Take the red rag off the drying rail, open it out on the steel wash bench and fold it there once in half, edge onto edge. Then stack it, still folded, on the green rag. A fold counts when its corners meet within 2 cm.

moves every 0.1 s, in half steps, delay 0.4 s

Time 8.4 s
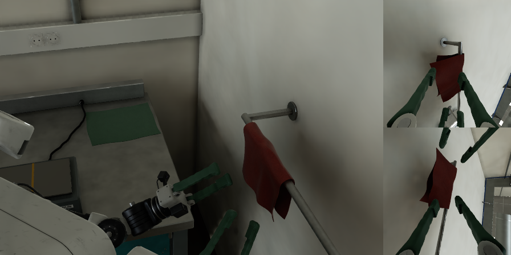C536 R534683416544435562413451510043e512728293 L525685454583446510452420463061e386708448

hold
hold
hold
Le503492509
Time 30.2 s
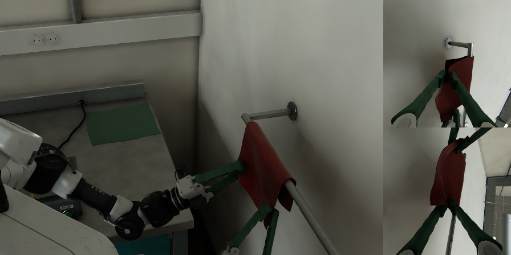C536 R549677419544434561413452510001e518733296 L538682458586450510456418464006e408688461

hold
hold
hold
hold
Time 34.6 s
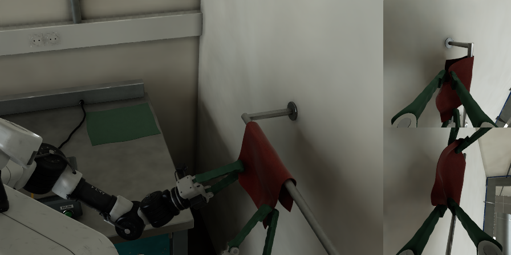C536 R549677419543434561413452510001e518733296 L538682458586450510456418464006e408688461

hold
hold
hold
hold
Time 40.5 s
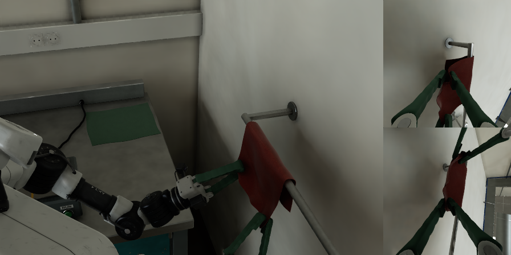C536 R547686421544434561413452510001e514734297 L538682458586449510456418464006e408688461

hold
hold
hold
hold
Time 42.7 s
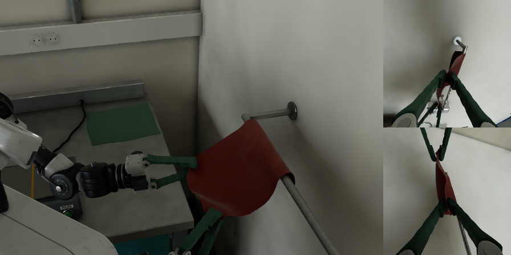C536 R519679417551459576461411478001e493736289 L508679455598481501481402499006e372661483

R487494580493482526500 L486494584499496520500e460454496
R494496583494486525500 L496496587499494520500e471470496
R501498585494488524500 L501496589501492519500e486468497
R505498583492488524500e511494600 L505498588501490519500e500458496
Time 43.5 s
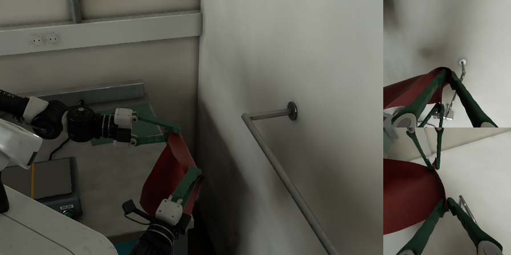C536 R507676450539484591508402480001e483740322 L496676488599513504513401504006e349636484

R512502572486496533500 L511502575499490522500
R511502571486498533500 L511502575499488522500
R511502564486498531500 L510500569501488521500
R508500540491498521500 L507498542501494515500
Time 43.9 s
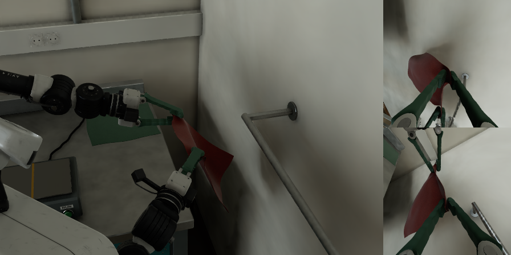C536 R509676467536498593529405488001e493736344 L498676506596527510527404505006e353627484

hold
hold
hold
R500500500
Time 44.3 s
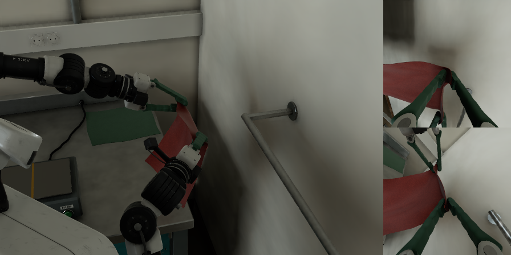C536 R510676480533514593548412496001e493728363 L500676519590540516539408508006e361621483

hold
L501502502
L500502500
hold
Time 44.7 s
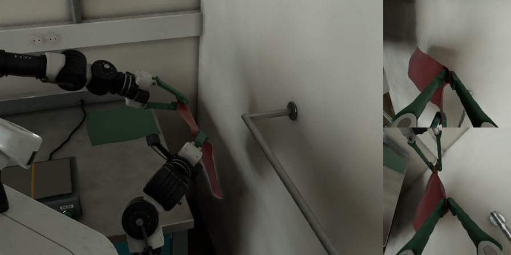C536 R511676481532516593551414498001e492727365 L500676521589542517542409508006e362620482

hold
hold
hold
hold
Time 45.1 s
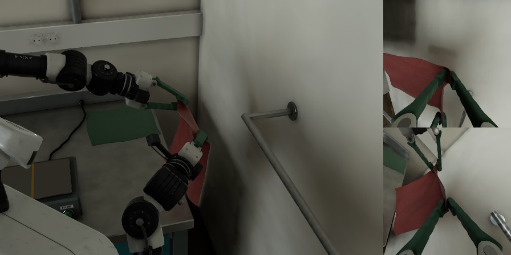C536 R511676482532516593551414498001e492727365 L500677521589542517542409508006e362620482

hold
hold
hold
hold
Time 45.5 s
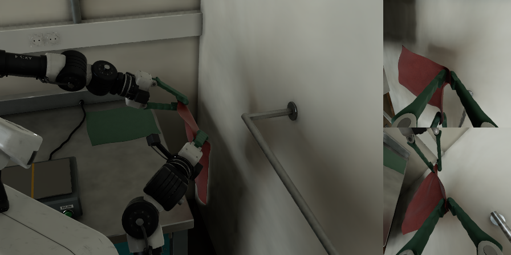C536 R511676482532516593551414498001e492727365 L500677521589542517542409508006e362620482

hold
hold
hold
hold
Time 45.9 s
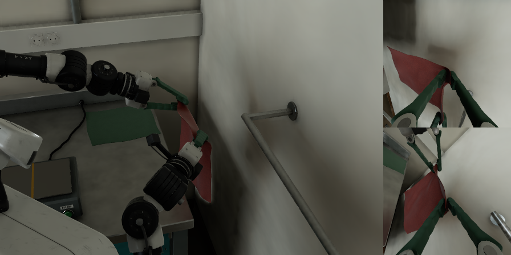C536 R511676482532516593551414498001e492727365 L500677521589542517542409508006e362620482

hold
hold
hold
hold
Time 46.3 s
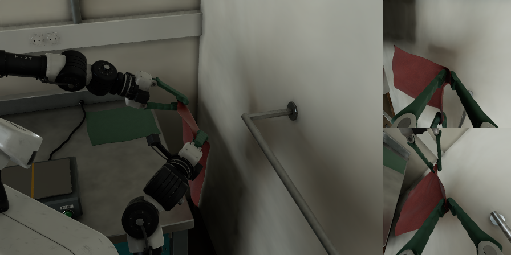C536 R511676482532516593551414498001e492727365 L500677521589542517542409508006e362620482

hold
hold
hold
hold
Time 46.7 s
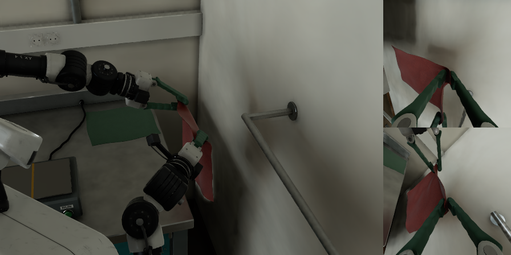C536 R511676482532516593551414498001e492727365 L500677521589542517542409508006e362620482

hold
hold
hold
hold
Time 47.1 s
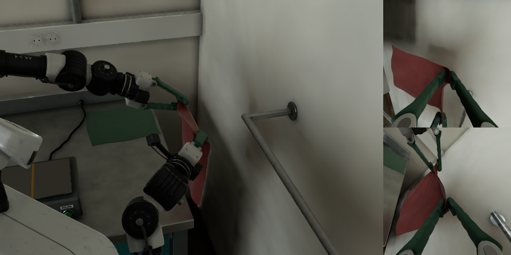C536 R511676482532516593551414498001e492727365 L500677521589542517542409508006e362620482

hold
hold
hold
hold
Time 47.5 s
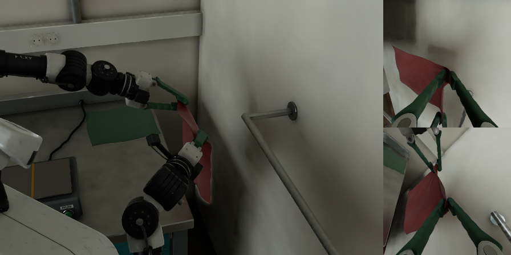C536 R511676482532516593551414498001e492727365 L500677521589542517542409508006e362620482

hold
hold
hold
hold
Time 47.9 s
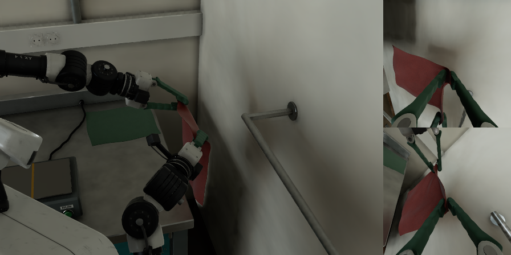C536 R511676482532516593551414498002e492727365 L500677521589542517542409508006e362620482

hold
hold
hold
hold
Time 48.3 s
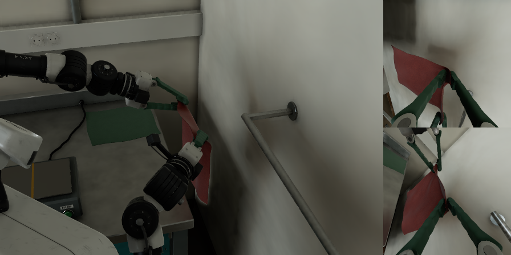C536 R511676482532516593551414498001e492727365 L500677521589542517542409508006e362620482

hold
hold
hold
hold
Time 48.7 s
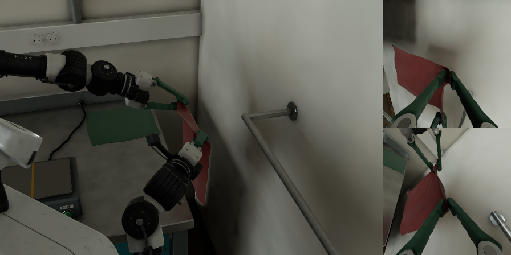C536 R511676482532516593551414498002e492727365 L500677521589542517542409508006e362620482

hold
hold
hold
hold
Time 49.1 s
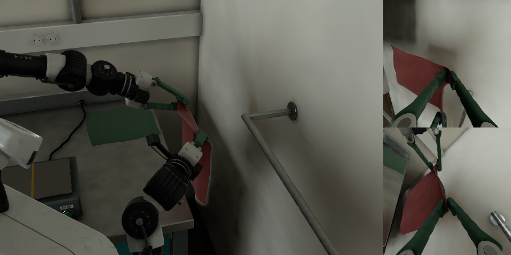C536 R511676482532516593551414498002e492727365 L500677521589542517542409508006e362620482

hold
hold
hold
hold
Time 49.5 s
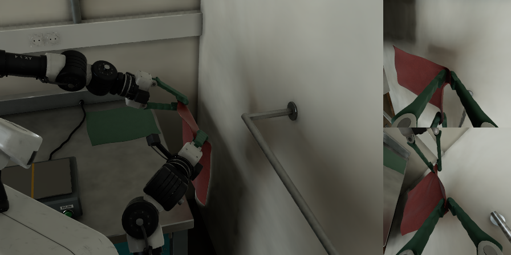C536 R511676482532516593551414498002e492727365 L500677521589542517542409508006e362620482

hold
hold
hold
hold
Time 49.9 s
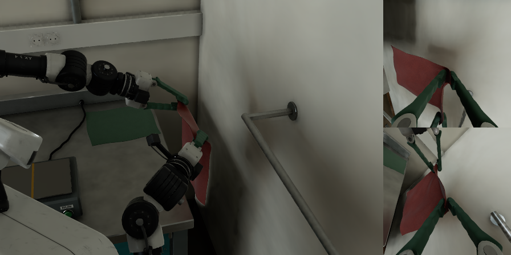C536 R511676482532516593551414498002e492727365 L500677521589542517542409508006e362620482

hold
hold
hold
hold
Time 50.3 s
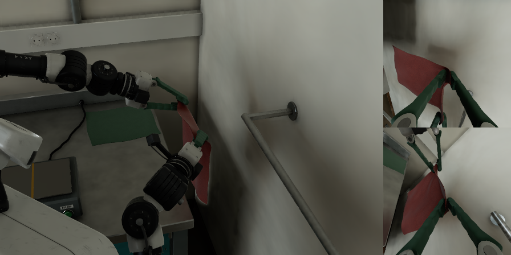C536 R511676482532516593551414498002e492727365 L500677521589542517542409508006e362620482

hold
hold
hold
hold
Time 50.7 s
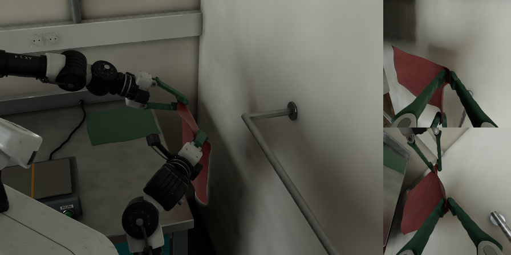C536 R511676482532516593551414498002e492727365 L500677521589542517542409508006e362620482

hold
hold
hold
hold
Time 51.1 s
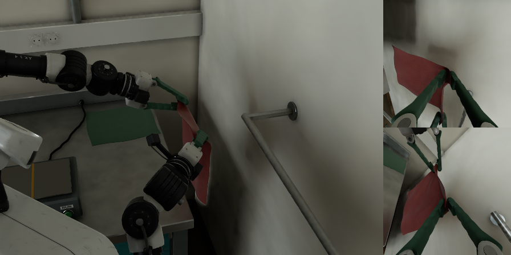C536 R511676482532516593551414498002e492727365 L500677521589542517542409508006e362620482

hold
hold
hold
hold
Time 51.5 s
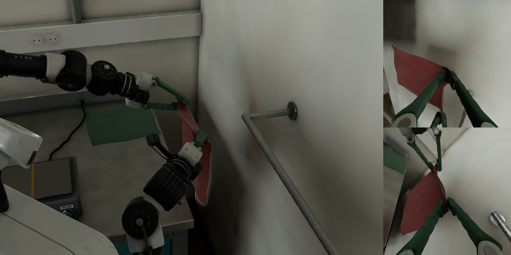C536 R511676482532516593551414498002e492727365 L500677521589542517542409508006e362620482

hold
hold
hold
hold
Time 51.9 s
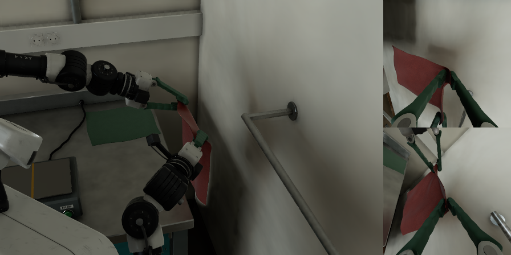C536 R511676482532516593551414498002e492727365 L500677521589542517542409508006e362620482

hold
hold
hold
hold
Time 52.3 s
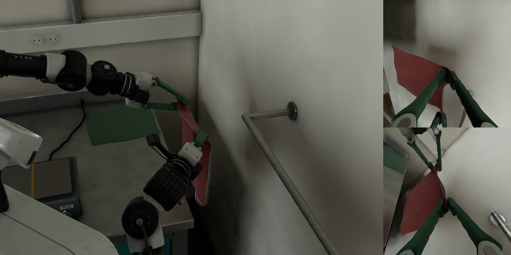C536 R511676482532516593551414498002e492727365 L500677521589542517542409508006e362620482

hold
hold
hold
hold
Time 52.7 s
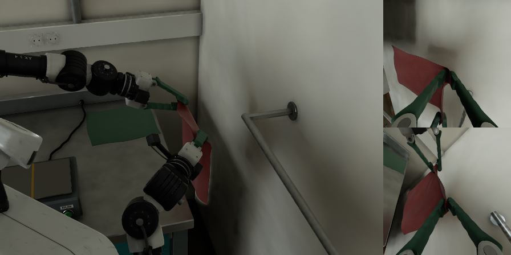C536 R511676482532516593551414498002e492727365 L500677521589542517542409508006e362620482

hold
hold
hold
hold
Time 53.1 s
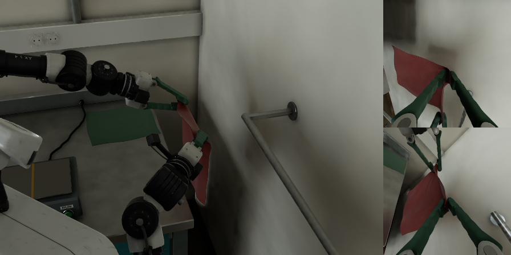C536 R511676482532516593551414498002e492727365 L500677521589542517542409508006e362620482

hold
hold
hold
hold
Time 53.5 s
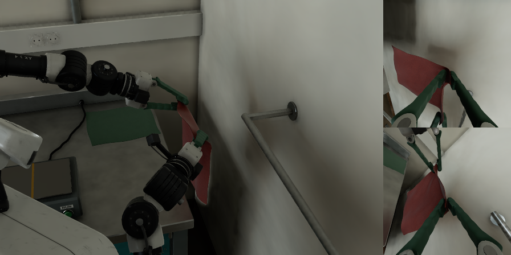C536 R511676482532516593551414498002e492727365 L500677521589542517542409508006e362620482

hold
hold
hold
hold
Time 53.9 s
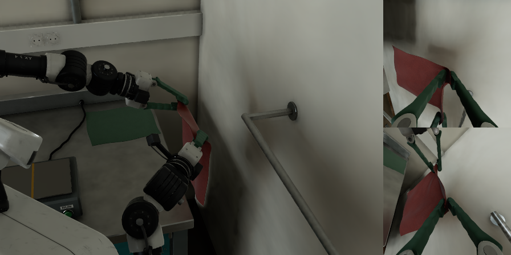C536 R511676482532516593551414498002e492727365 L500677521589542517542409508006e362620482

R500502500 L500502500
R500512500e502510499 L500514500e492534507
R500528500e501526502 L500530500e484572514
R500542500e497540503 L498546501498500501500e483598517
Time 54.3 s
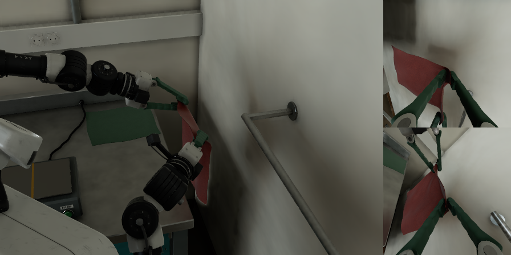C536 R511676482532516593551414498002e492727365 L500677521589542517542409508006e362620482

R501548502500500500500e496546501 L499548503e485604516
R500554500e499548496 L501554502e490606514
R500548500e499546498 L500548500e493592511
R500544500e498544501 L502544499e495580508
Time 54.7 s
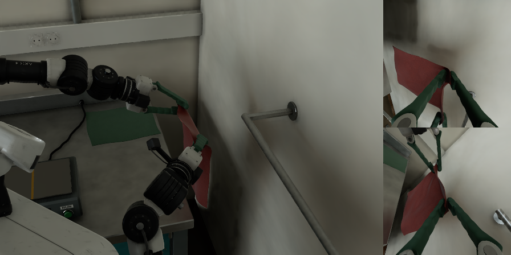C536 R511681482532517593551414498002e492730365 L500682521589543517542410508006e361628484

R500540500e497542503 L501538502e496572508
R500540500e497542503 L500540500e498572505
R500540500e497540503 L500538500e498572505
R500540500e496540501 L500540500e500572504
